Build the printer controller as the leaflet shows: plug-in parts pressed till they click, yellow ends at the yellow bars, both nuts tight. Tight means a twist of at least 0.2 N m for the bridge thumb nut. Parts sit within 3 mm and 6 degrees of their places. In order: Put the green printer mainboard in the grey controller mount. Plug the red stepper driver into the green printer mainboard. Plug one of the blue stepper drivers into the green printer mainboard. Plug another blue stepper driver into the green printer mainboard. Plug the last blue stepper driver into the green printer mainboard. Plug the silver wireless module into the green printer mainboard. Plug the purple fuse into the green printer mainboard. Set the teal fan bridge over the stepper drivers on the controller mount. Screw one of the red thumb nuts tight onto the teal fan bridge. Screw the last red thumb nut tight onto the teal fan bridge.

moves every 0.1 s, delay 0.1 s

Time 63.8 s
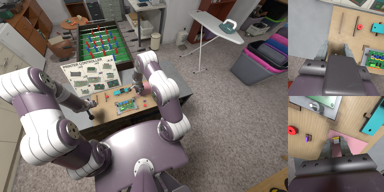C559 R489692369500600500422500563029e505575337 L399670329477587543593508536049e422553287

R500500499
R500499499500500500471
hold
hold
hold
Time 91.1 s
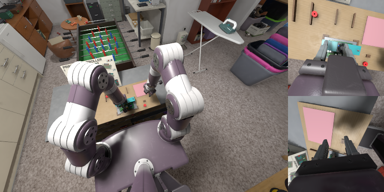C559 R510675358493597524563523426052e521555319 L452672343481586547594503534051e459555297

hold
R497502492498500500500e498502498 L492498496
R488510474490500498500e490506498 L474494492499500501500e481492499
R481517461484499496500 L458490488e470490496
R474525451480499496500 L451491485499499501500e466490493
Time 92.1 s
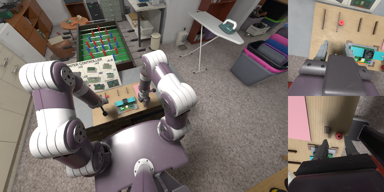C559 R502688340500600499564499423052e511564322 L419667334479587544594506534051e437550292

L455501487
L463503489
L475506492
L487507495
L496504498
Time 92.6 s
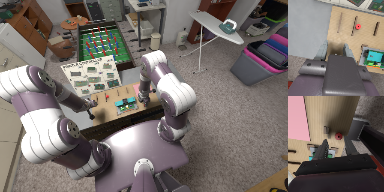C559 R502689340500600500564500423052e511565323 L399669329477587543593507535051e422552288

hold
L501499499500500501500
hold
hold
hold
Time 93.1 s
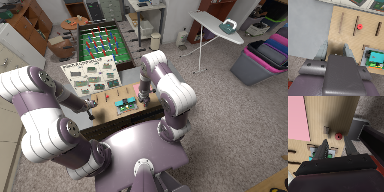C559 R502689340500600500564500423052e511564323 L399670329476587543593508535051e421552288

hold
R501500500 L501499500
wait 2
R505504497500500500487
R507509495500500500483
R506512496
R504513498
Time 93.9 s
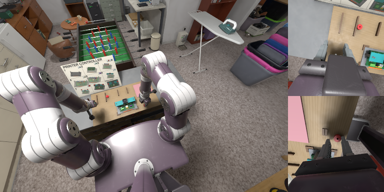C559 R504692339500600499564500423035e511567325 L399670329476587543593508535051e421552289

R502511498501500500500
R501508499
L501499499
hold
hold
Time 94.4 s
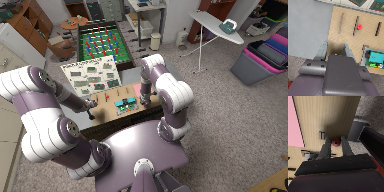C559 R505696339500600500564500423035e510571326 L399670329476587543593508535051e421552288

hold
R500499499500500500465
hold
hold
hold
R501498499
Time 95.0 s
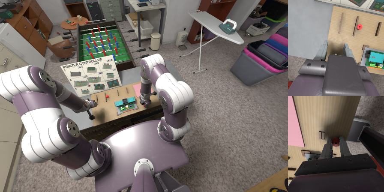C559 R504696339500600500564500423026e510570326 L399670329476587543593508535051e421552288

R501495499
R501492499
R500488499
R500487499
R501490499
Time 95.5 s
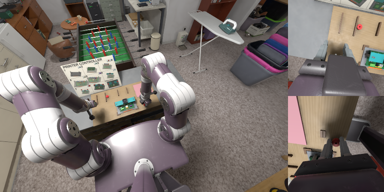C559 R504692339500600500564500423026e511568325 L399670329476587543593508535051e421552288

R501494500
hold
hold
R500499499
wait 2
R499493500500494500500
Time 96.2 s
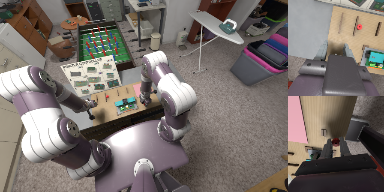C559 R504690339500600500564500423026e512565323 L399670329476587543593508535051e421552289

R496486501500486500500
R490481503500477500500
R484480506500469500500
R477480509500464500500
R473481510500461500500
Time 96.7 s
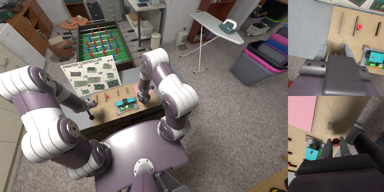C559 R500683341500600500585500448026e511560320 L399670329476587543593508535051e421552289

R470483511500459500500
R469486512500459500500
R471490511500463500500
R474494510500469501500
R482500506500481501500
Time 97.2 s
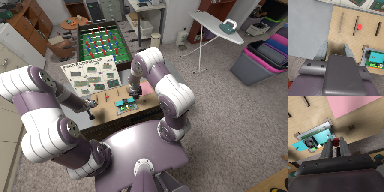C559 R483675348501600500597499525026e504559318 L399670329476587543593508535051e422552289

R490505503
R496506501
R499502501501500500500
hold
R501499499
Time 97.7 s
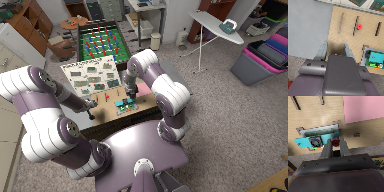C559 R479677350500600500593500536026e501561319 L399670329476587543593508535051e422552288

hold
hold
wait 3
R501502499
R501504499
R501504499
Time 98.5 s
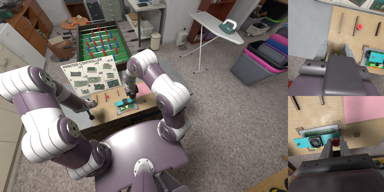C559 R479677350501600500593499536026e501561319 L399670329476587543593508535051e422552289

R501504499
R501504499
R501503499
R501504499
R501504499
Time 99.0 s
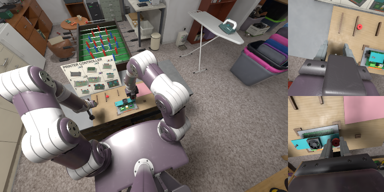C559 R479680349500600500593499536026e501563320 L399670329476587543593508535051e422552288

R501503500
R501502500500500501500
R501502499
hold
hold
